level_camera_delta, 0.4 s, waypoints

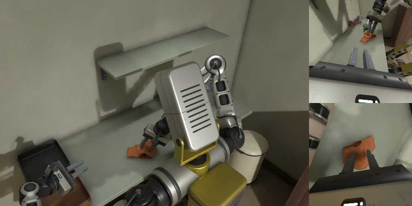R -38 863 807, -50 87 6, -86 -50 12, 36. L -277 776 625, 59 28 76, 65 40 -64, 17. Base. Camera 917, 0 60 80, 100 0 0

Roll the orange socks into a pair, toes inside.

R492510500500500500499 L500500500500499499500
